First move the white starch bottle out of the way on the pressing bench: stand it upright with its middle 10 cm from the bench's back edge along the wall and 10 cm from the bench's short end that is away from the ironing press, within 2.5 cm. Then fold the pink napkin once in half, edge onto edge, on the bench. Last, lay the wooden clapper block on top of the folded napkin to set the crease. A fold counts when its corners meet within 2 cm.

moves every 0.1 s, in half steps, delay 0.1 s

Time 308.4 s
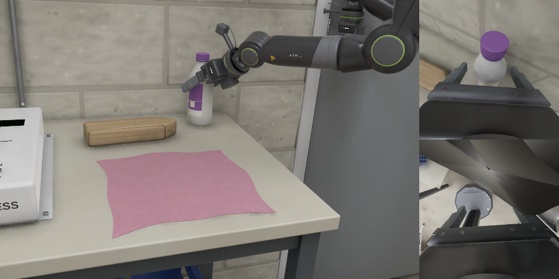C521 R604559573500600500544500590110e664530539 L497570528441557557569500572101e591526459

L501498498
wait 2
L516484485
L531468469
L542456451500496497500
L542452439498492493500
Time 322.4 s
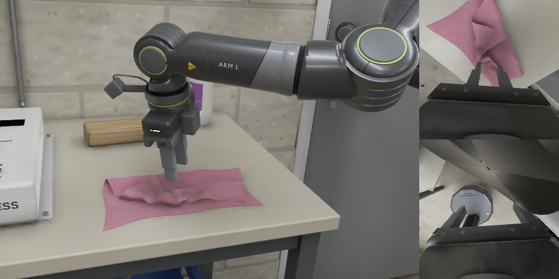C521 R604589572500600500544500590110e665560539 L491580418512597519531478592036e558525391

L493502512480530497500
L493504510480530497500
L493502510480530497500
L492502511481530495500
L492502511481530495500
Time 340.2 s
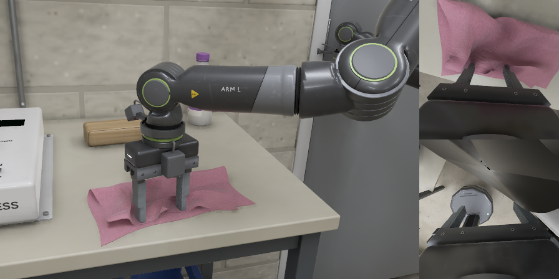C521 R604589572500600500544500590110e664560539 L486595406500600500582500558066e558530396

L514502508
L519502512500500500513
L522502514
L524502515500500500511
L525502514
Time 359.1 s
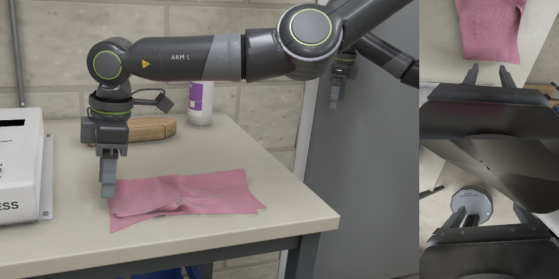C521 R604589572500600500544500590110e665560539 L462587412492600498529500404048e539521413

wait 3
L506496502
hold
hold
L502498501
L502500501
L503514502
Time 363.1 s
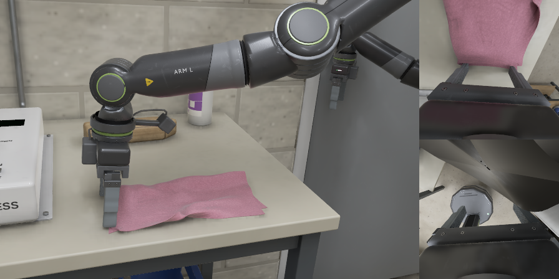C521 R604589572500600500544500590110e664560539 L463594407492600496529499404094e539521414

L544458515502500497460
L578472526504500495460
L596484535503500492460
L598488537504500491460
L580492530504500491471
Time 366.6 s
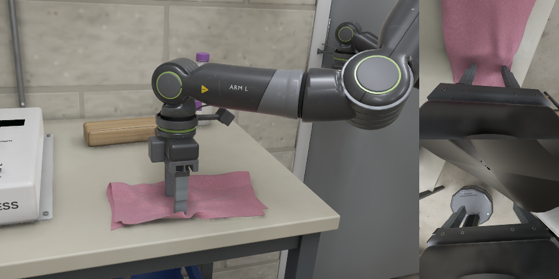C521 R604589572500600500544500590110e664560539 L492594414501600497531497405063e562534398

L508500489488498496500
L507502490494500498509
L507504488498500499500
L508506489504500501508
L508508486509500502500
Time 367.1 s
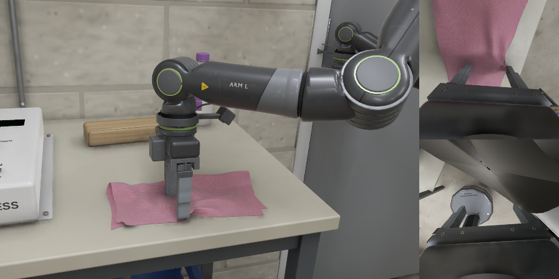C521 R604589572500600500544500590110e664560539 L492594412502600492531491405081e562534398

L507508488509500502500
L508506489506500502500
L507504490
L505504494500500500500
hold
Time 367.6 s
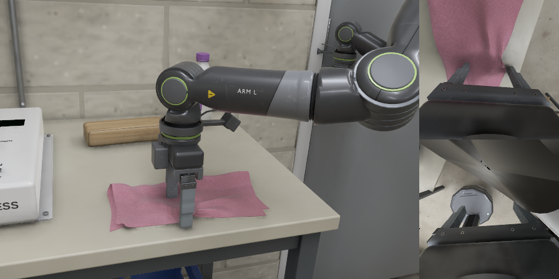C521 R604589572500600500544500590110e664560539 L493595410500600500531500405089e564532393

L505502496
hold
L504494498498498499500
L504474498498496499500
L506458499500490500475
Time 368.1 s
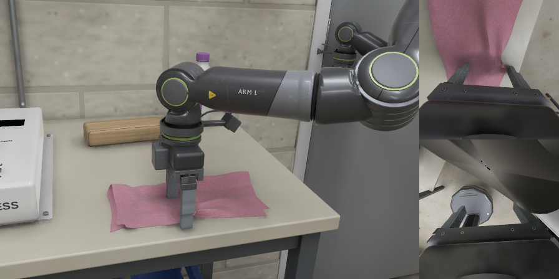C521 R604589572500600500544500590110e664560539 L493594409500600500532500405089e564532393

L507462498500478500500
L507476498500468500500
L507488498500464500500
L507494498500464500500
L507496498500464500500
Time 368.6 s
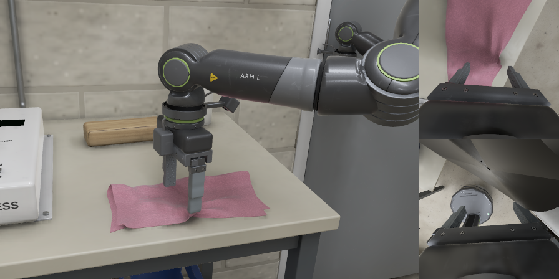C521 R604589572500600500544500590110e665560539 L494587408500600500552500415078e565529388

L507496498500462500500
L507496498500462500500
L507496498500464500500
L508496496499464502500
L508496496499464502500
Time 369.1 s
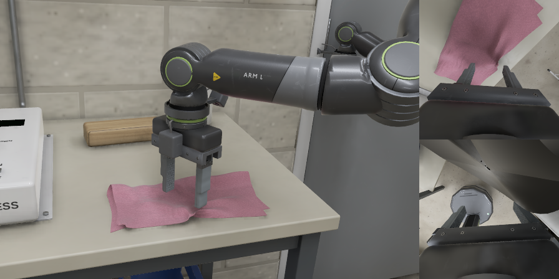C521 R604589572500600500544500590110e665560539 L496587407500600500579500438064e566528387

L507494498500464500500
L507494498500464500500
L507496498500464500500
L507496498500464500500
L508496496500464500500
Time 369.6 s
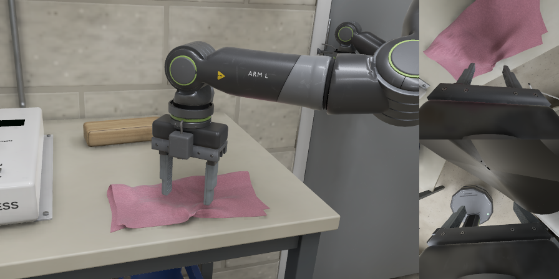C521 R604589572500600500544500590110e664560539 L497586406500600500595500469064e567527385

L508496496500464500500
L507496498500464500500
L507496498500462500500
L507496498500462500500
L507496498500466500500
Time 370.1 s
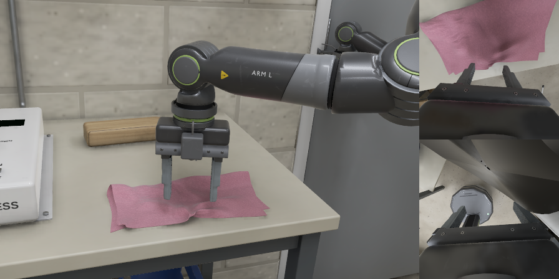C521 R604589572500600500544500590110e664560539 L498586405500600500600500505064e568526384

L507496498500470500500
L507496498500476500500
hold
hold
hold
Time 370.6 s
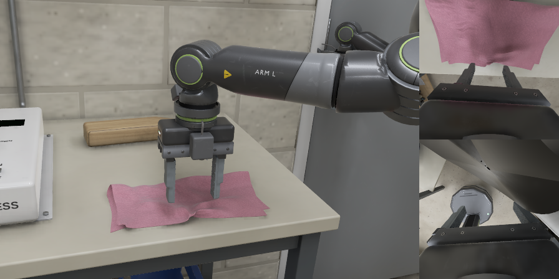C521 R604589572500600500544500590110e665560539 L499585405500600500596500529064e569526382

L507510500499498502504
L512524501499496502500
L512532501500496500500
L507534500
L504530501
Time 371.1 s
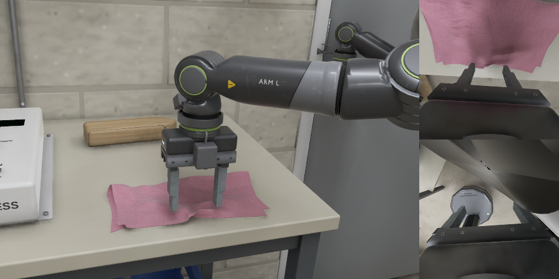C521 R604589572500600500544500590110e665560539 L501590405500600500595500531064e571528384

L503522500499500502509
L503510502
L504504501500500500508
hold
L501504498500500500509
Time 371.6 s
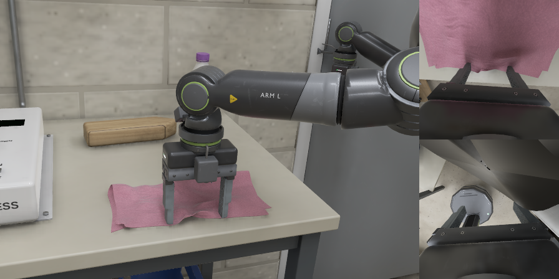C521 R604589572500600500544500590110e664560539 L501595405500600500595500531084e571531386

hold
L500504500500500500509
L498504499
L501504498500498500510
L501504498
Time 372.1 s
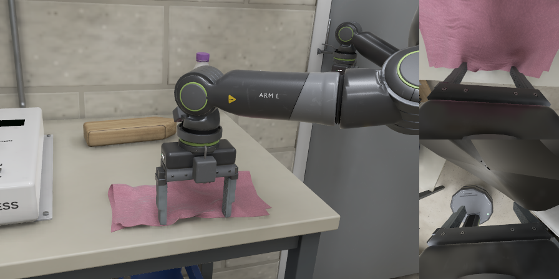C521 R604589572500600500544500590110e664560539 L500595405500600500595500531100e571530386

hold
L501504498
hold
hold
hold
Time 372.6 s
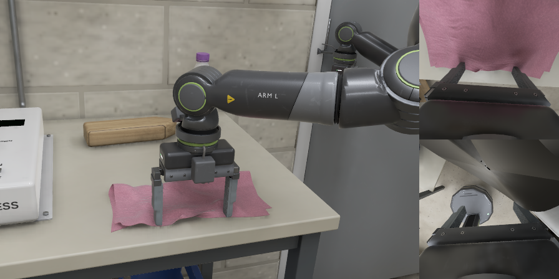C521 R604589572500600500544500590110e664560539 L500595405500600500595500531109e570530386

L498480499500500500490
L491458498500496500490
L467458497500482500460
L442472496499468502460
L430482497498464499460
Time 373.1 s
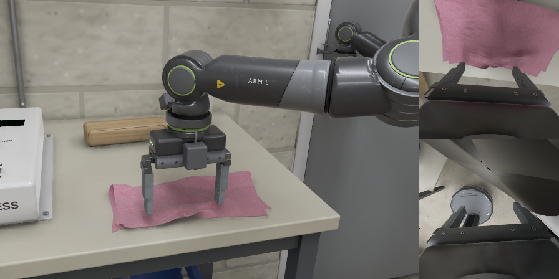C521 R604589572500600500544500590110e664560539 L494588404500600500591500540110e567527385

L430486497498464499500
L440488497499468502500
L458490496499476502500
L480494497499488502460
L496496499500498503460
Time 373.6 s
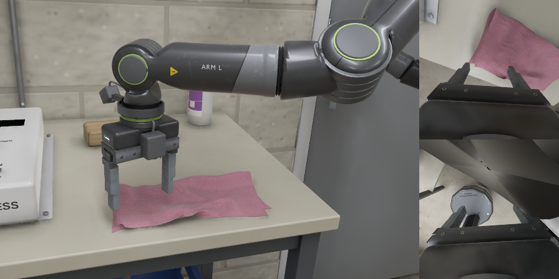C521 R604589572500600500544500590110e665560539 L478585402500600500576500564080e552524397

L502496501502500501462
L503496500500500500500
hold
hold
L503498502
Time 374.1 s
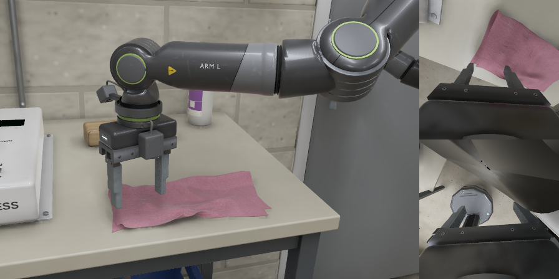C521 R604589572500600500544500590110e665560539 L478585402500600500576500565070e551524397

hold
hold
hold
hold
L509510502499500502526
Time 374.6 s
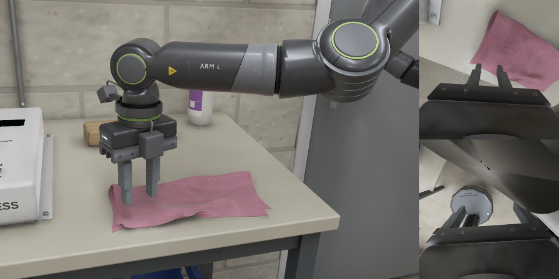C521 R604589572500600500544500590110e665560539 L478585402500600500576500565035e551524397

L516522502
L516530502499500502500
L512532501
L509530502
L503522502499500502507
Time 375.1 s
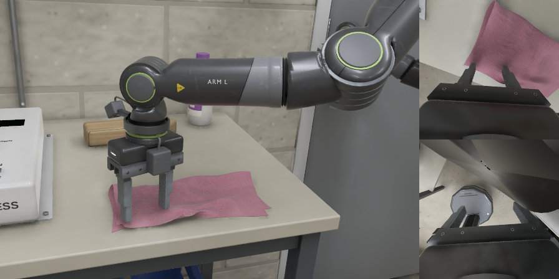C521 R604589572500600500544500590110e665560539 L480593403499600499576501565061e553527398

L502510501
L504506501500500500507
L501506498
L498506496500498500508
L496506495
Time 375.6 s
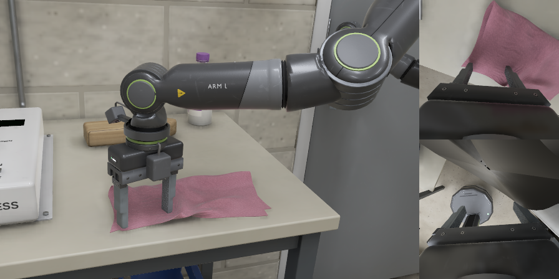C521 R604589572500600500544500590110e664560539 L480594402499600499576502564079e553527399

L498506496500500500508
L496506495
L496504495499500502506
L496504495
L496504495
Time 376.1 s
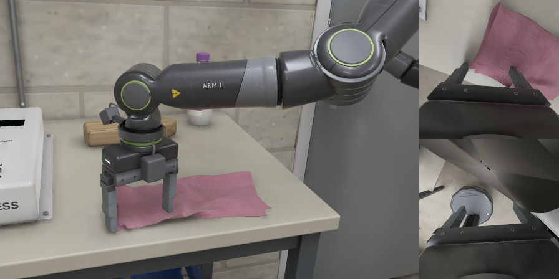C521 R604589572500600500544500590110e664560539 L478594401499600500576501565095e551526400

L496504492
L496504492
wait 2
L501504498
hold
L501500498
L503484500499498502500
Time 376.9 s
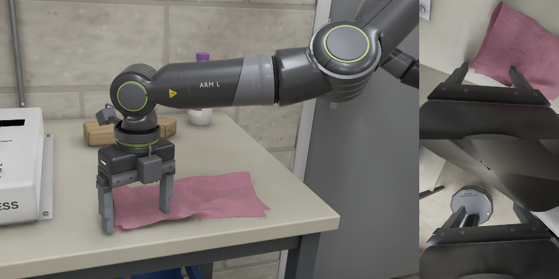C521 R604589572500600500544500590110e664560539 L477595400499600500576501565095e549525401

L506464502499494502460
L515462506499482502460
L526472512499472502460
L528484516500466500500
L526490515500466500465
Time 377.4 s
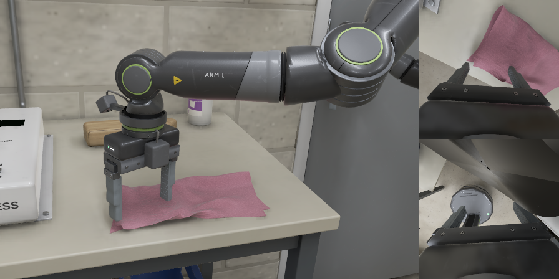C521 R604589572500600500544500590110e665560539 L480588402499600499567502574083e553525396

L525494517500466500500
L525494517501466498500
L526496515503466500500
L528494513502464501500
L529494515500464500500
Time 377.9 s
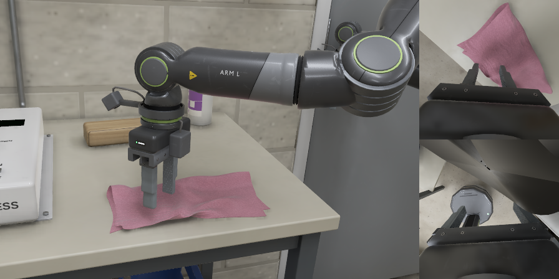C521 R604589572500600500544500590110e665560539 L486587406499600499540501592048e559527393

L528494516500466500500
L527494518500466500500
L525494517501466498500
L526494515503466500500
L526494515502466501500
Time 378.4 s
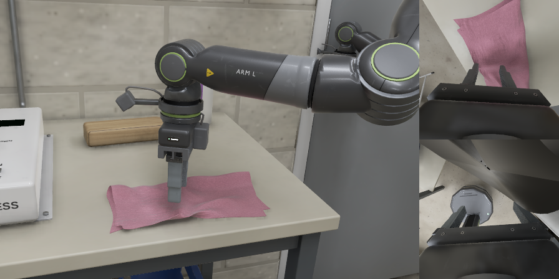C521 R604589572500600500544500590110e665560539 L493586410500600499507501600048e564529390

L526494515500464500500
L526494515500466500500
L525496514500470500500
L520496513501476498500
L512496507501486498500
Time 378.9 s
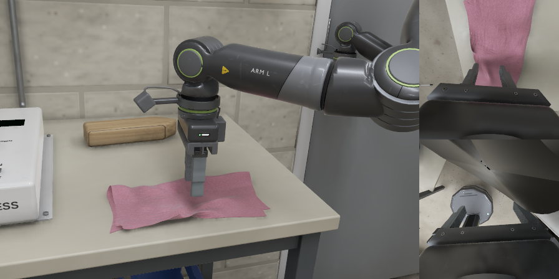C521 R604589572500600500544500590110e664560539 L500585414499600499475500597048e568530388

hold
hold
L510510500499506502504
L517524500499512502500
L517534500500512500500
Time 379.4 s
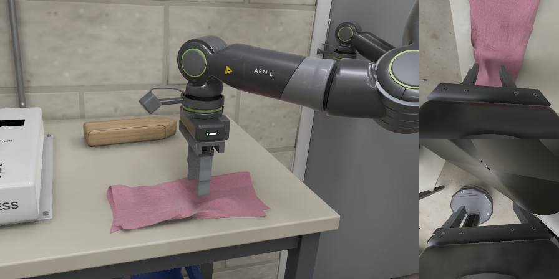C521 R604589572500600500544500590110e664560539 L501586415500600500471500596048e570531387

L513538500500508500500
L507534500
L504524501502500501508
L502512501
L503504500500500500509
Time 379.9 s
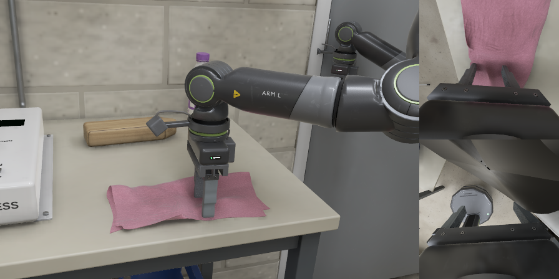C521 R604589572500600500544500590110e664560539 L504595415499600500477500597059e573535390

L505504496
L503504492
L506504489
L506504489
hold
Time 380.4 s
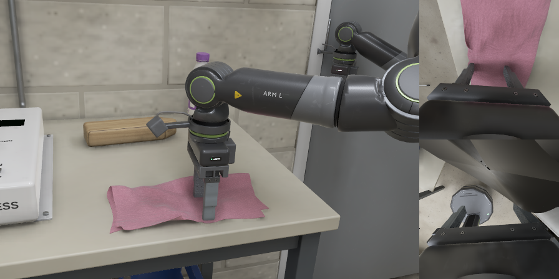C521 R604589572500600500544500590110e664560539 L504595414499600500477500597068e573534389

L504502495
L502484497500502500500
L500464497500506500490
L491460496500516500490
L480470493498528499476
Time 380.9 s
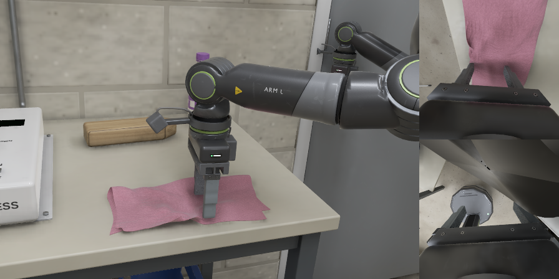C521 R604589572500600500544500590110e664560539 L504591413499600500479500598068e573532387

L473482492500534500500
L472492491500534500500
L473494489500534500500
L474494491500534500500
L474494491499534502500
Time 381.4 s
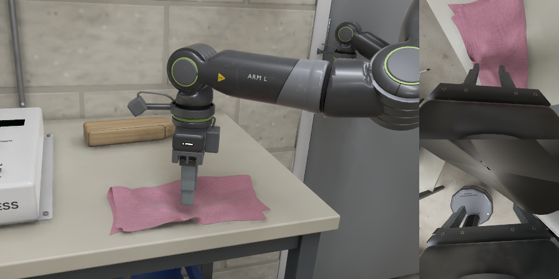C521 R604589572500600500544500590110e664560539 L497587410500600500509500600044e567529388

L474494491499534502500
L473494492500534500500
L474494491500534500500
L474494491499534502500
L474494491499534502500
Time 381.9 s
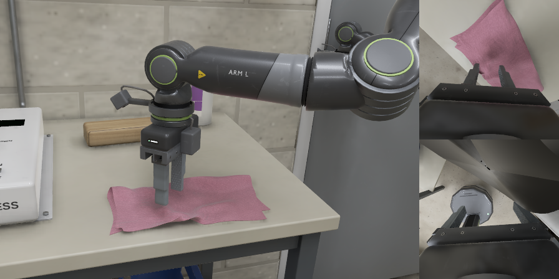C521 R604589572500600500544500590110e665560539 L489586407500600500541500591044e560528391

L474494491500534500500
L473494492500534500500
L478494493499530502500
L484494495499524502500
L491494496500514500500
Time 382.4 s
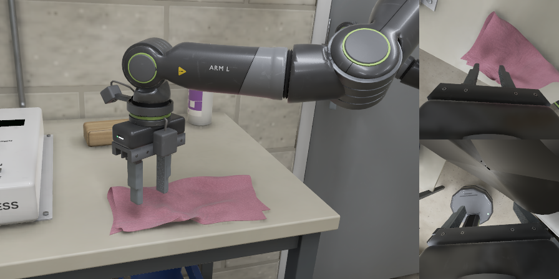C521 R604589572500600500544500590110e665560539 L481585404500600500567500574044e554525395

L498496499
hold
hold
L506504495499510502512
L508508486499522502500
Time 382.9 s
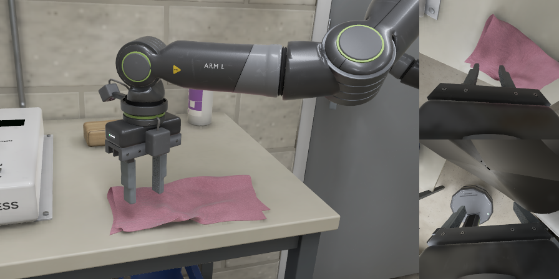C521 R604589572500600500544500590110e665560539 L479585404500600500572500570044e552524396

L509510482500528500500
L509510482500530500500
L510512480500530500500
L510514480500528500500
L510518477500524500500
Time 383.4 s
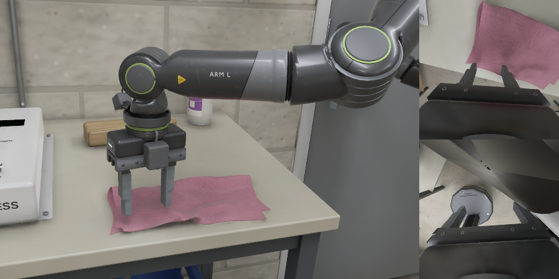C521 R604589572500600500544500590110e665560539 L481588399500600500587500549056e554525394

L511522476499518502500
L509524482499510502500
L507522490
L505512496
hold
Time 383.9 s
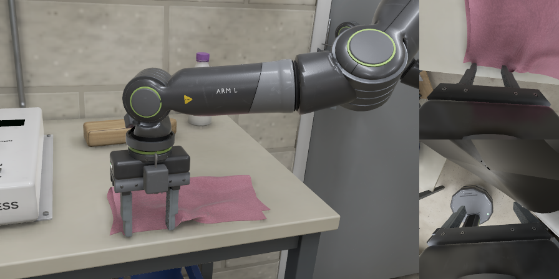C521 R604589572500600500544500590110e665560539 L483595394499600500593501536056e555525394

L504506498501500498490
hold
hold
L506506499498498499500
hold
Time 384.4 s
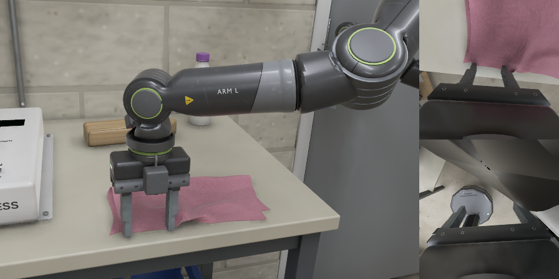C521 R604589572500600500544500590110e664560539 L483595394499600500593501536056e555525394

L506506502500500497497
hold
hold
L508506503500498497490
L510506503
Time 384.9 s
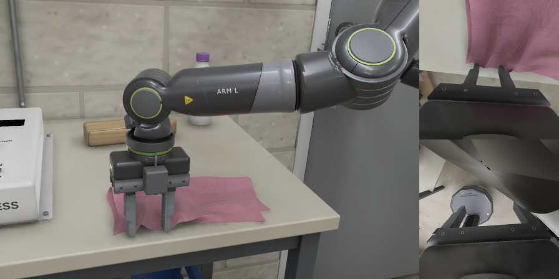C521 R604589572500600500544500590110e664560539 L483595393499600500593501536044e555525394

L512506504501500498490
L515506504
L516506505500498497490
L516506505500498497500
L514506505500500497492
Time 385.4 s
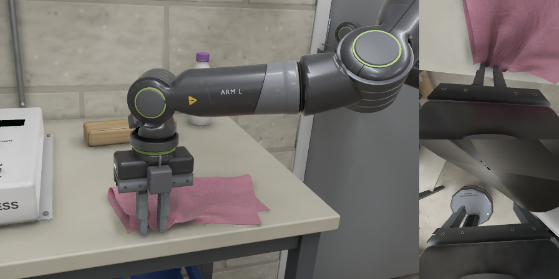C521 R604589572500600500544500590110e664560539 L484595394499600500593501536015e557526393

L514506505500500497492
L515506504501500498495
L515506504
L512506504
hold
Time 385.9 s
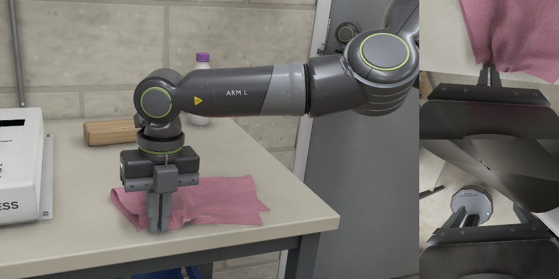C521 R604589572500600500544500590110e664560539 L486595395498600500593502536005e559526391

L506498502
L505482504
L500464507
L497452510
L498452513
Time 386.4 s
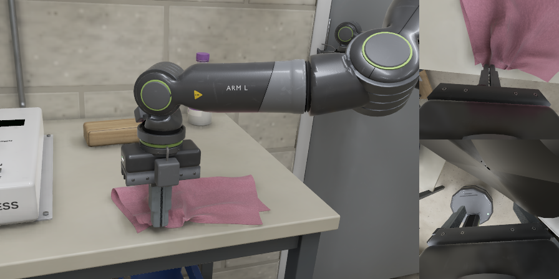C521 R604589572500600500544500590110e664560539 L486591396499600500593501536002e559525390

L499460512
L498472509
hold
L502496501
hold
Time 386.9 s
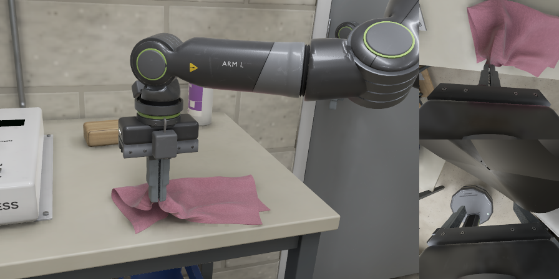C521 R604589572500600500544500590110e665560539 L485583398500600500593500536002e558523388

hold
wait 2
L501486516
L498474529
L497472530
L498476526
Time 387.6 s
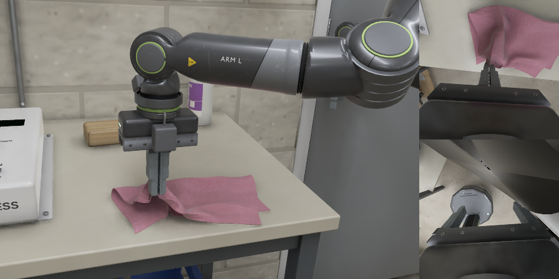C521 R604589572500600500544500590110e665560539 L485580401499600500593501536002e558522389

L502486514
hold
hold
hold
hold
